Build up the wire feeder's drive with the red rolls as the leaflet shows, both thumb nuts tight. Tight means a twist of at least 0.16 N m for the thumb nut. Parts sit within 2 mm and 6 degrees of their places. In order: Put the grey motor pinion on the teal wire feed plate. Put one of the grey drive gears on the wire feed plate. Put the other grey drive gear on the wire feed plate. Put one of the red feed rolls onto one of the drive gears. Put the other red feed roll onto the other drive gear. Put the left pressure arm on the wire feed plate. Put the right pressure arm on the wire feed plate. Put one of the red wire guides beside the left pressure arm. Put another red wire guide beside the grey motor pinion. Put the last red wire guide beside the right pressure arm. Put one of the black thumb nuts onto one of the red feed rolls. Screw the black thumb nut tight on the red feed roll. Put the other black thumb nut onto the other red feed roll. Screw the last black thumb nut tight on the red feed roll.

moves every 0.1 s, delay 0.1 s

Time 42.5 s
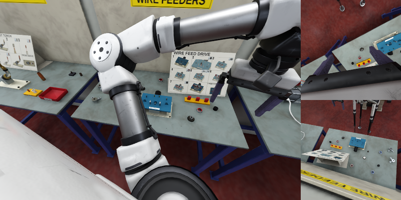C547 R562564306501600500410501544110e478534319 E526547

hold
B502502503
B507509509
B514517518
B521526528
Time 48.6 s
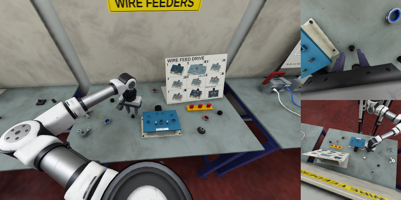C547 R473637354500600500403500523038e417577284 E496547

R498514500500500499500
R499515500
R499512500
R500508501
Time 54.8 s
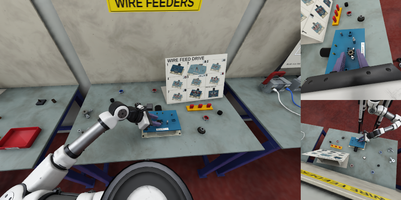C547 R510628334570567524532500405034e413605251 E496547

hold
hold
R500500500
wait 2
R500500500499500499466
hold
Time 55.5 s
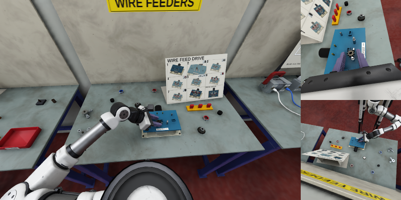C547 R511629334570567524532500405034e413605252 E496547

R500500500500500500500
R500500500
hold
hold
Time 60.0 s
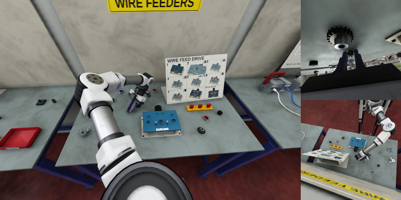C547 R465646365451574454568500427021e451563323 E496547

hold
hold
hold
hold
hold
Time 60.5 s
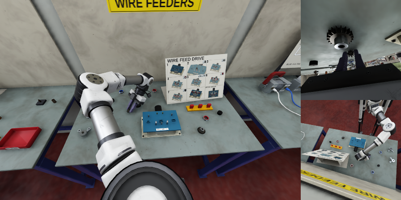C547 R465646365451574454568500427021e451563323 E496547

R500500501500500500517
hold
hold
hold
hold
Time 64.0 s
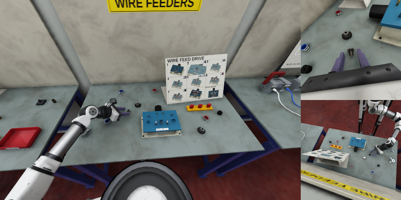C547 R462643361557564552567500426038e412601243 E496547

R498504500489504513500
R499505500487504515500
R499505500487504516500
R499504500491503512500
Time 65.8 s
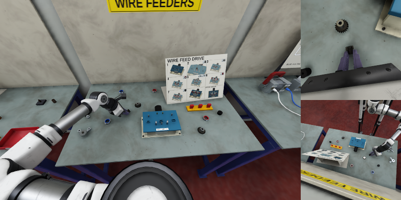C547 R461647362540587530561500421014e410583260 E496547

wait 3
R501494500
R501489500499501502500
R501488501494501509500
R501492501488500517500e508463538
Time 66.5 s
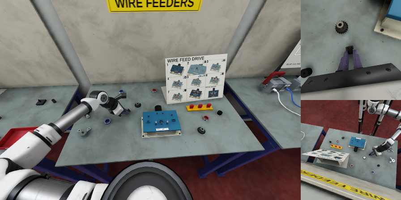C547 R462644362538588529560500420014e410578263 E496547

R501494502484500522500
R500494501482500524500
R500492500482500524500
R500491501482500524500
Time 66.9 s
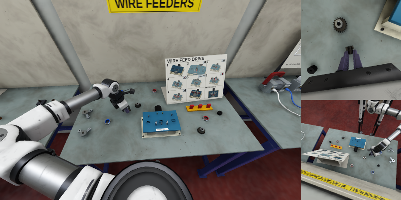C547 R462642362509599507560500420014e418561283 E496547

R500493501482500524500
R500496501482500525500
R499498500483500525500
R500499500483500524500
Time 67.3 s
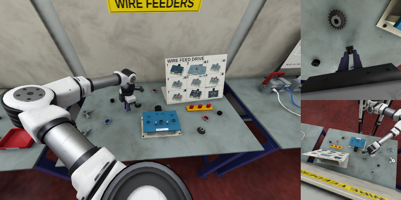C547 R462640362476595481561500420014e433554304 E496547

R500498501482500524500
R501499501483500523500
R501501501486500519500
R500503500490501514500
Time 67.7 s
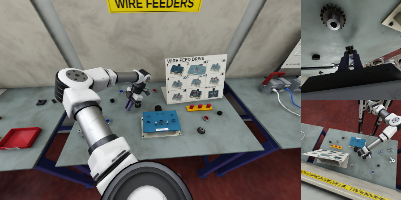C547 R462639363447575460561500421014e449556320 E496547

R500505500493501509500
R500505500495500506500
R501504500
R500503500499500502500
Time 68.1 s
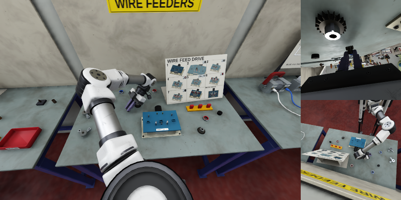C547 R463641363439564453561500420014e455560325 E496547

hold
hold
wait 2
R500502500
R500503500
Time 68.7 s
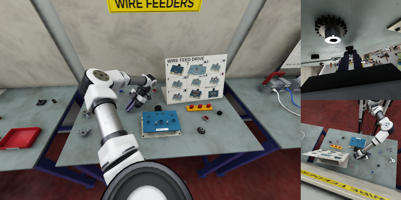C547 R463642363438563453560500420014e455561325 E496547

R500504500
R500504500
R500504500
R500500500
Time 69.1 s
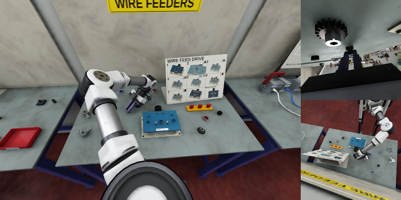C547 R463643363438563453560500420014e455562325 E496547

hold
hold
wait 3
R500500500500500500524
hold
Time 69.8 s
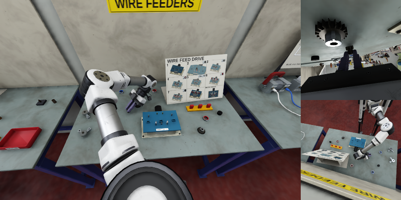C547 R463643363438563453560500420014e455561325 E496547

hold
hold
hold
hold
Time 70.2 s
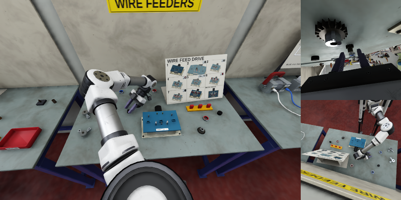C547 R463643363438563453560500420038e455561325 E496547

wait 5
R501498500502500497500
R501496501505500493500
R501494501509500487500
R502495501514500481500
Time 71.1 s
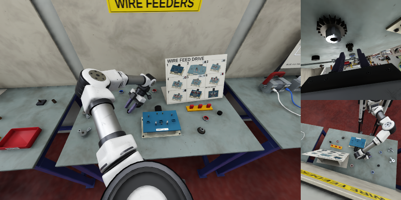C547 R463642363444572458560500420038e451558322 E496547

R502495501517500477500
R503496501518500475500
R503496501519500474500
R503496502519500473500
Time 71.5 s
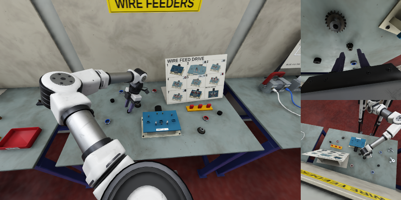C547 R464640364472594480560500420038e434553305 E496547

R503496502516500477500
R502496501512499483500
R502498501507499489500
R501499501504500494500
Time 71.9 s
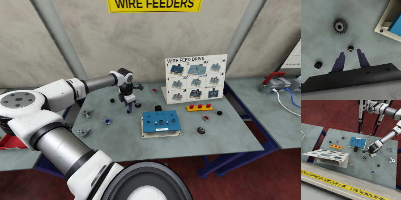C547 R465638364497600498561500421038e423556291 E496547

R501500500502500497500
R500500500501500499500
hold
hold
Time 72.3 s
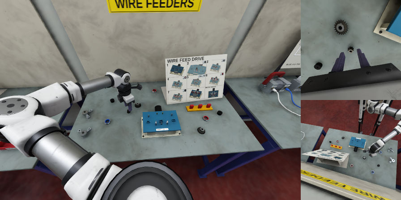C547 R465638364500600500561500420038e422557289 E496547

hold
R499502499500496500500
R499505499500490500500
R498509499500481500500
R497511500500475500500
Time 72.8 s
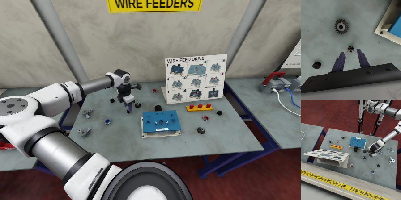C547 R465639364500600500568500426038e421557289 E496547

R497512499500478500500
R498511499500486500500
R499510499500493500500
R499508500
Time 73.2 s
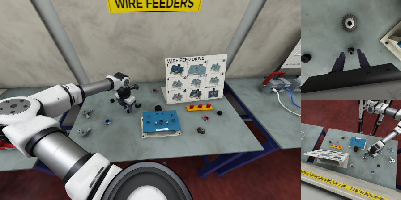C547 R463644364500600500585500447038e421559290 E496547

R500505500
R500503500
hold
hold
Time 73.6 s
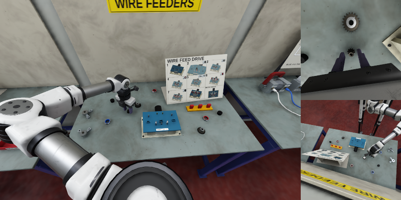C547 R463646364500600500585500448038e421559290 E496547

hold
R500500500500500500462
hold
hold
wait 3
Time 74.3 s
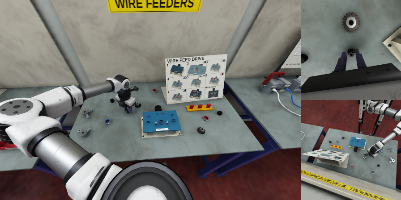C547 R463646364500600500585500448015e421559290 E496547

hold
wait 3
R500493500
R501485500500502500500
R506473496501509500500
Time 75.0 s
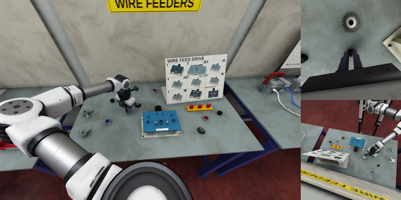C547 R463644364500600500585500448014e421558289 E496547

R514465491500519500500
R527462483500529500500
R537463477499536500500
R544466473500539500500
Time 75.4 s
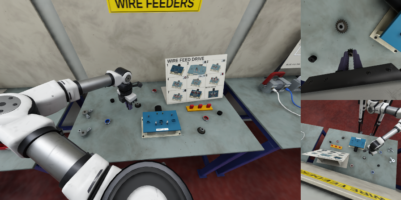C547 R471630359500600501565501424014e422550286 E496547

R546468472499540499500
R548474470499540499500
R550480469499540500500
R552489468500540500500
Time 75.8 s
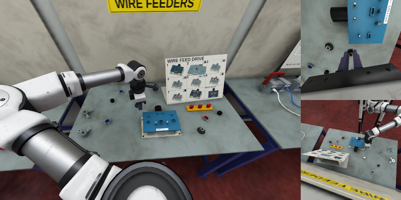C547 R490618347500600501514501401014e425546289 E496547

R552496468500539500500
R545505471499535499500
R536512477499529499500
R523517486500519499500
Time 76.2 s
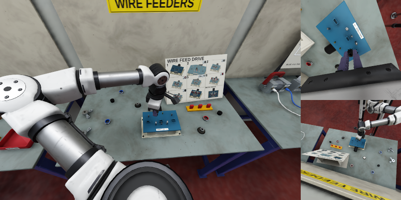C547 R510617335500600501462501407014e430548298 E496547

R512517493500511500500
R504513497500505500500
R501508499
R500503500
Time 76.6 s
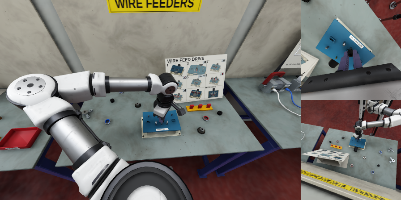C547 R515624332500600501449501414014e432551301 E496547

R500501501
hold
hold
hold
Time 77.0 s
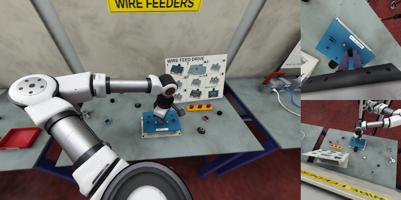C547 R515624333500600501449501414014e432551302 E496547

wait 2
R500500499
R499501499500499500500
R499502499
R499504499
R500505500
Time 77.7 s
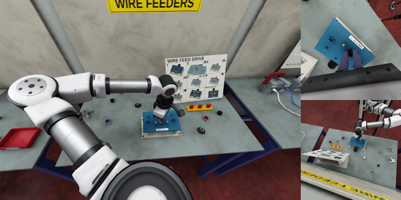C547 R515625332500600501450501413014e431551302 E496547

R500505500
R500505500
R500505500
R500505500
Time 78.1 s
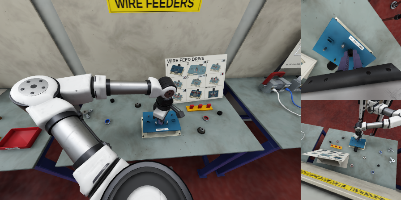C547 R515627332500600501450501413014e431552302 E496547

R500505500
R500505500
R500505500
R500505500
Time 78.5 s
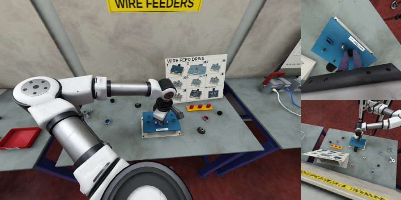C547 R515629332500600501450501413014e431553303 E496547

R500505500
R500504500
hold
hold
R500500500
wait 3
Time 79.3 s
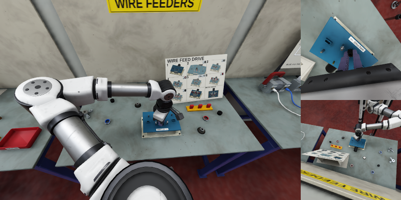C547 R515630332500600501450501413014e432553303 E496547

R500500500500500500530
hold
hold
hold
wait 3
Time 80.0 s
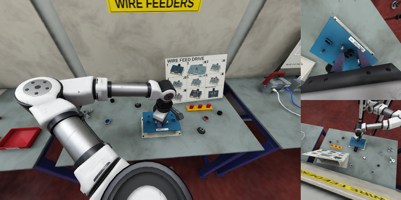C547 R515630332500600501450501413044e432553303 E496547

hold
R500498500
R500491500
R498483503500499500500
R492474510500496500500
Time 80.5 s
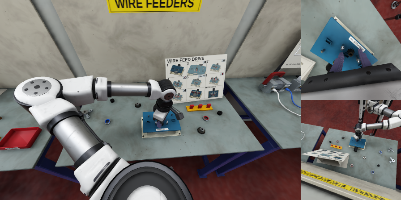C547 R515628332500600501450501413044e431552302 E496547

R483476522499491500500
R471492538499487500500
R463508549500484500500
R459516553500482500500
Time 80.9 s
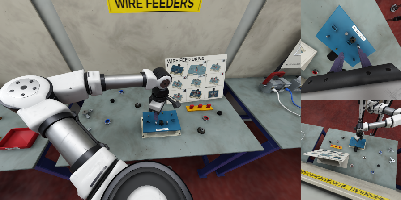C547 R506622344500600500462500407044e429551298 E496547

R459517554501482500500
R459517554501482500500
R461517551500483501500
R466517545500485501500
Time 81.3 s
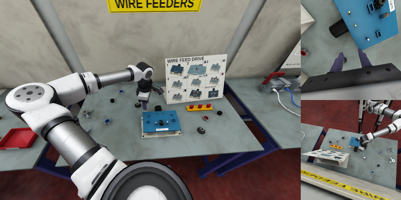C547 R489628365501600500487500401044e429557301 E496547

R474518535501489501500
R483518523501493500500
R491516512501496500500
R496511506
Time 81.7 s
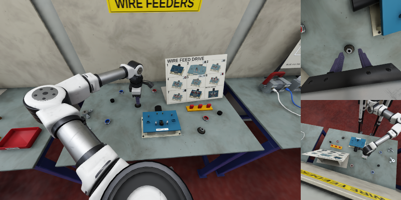C547 R479636377501600499502499400044e430562304 E496547

R499507502
hold
hold
R500500500
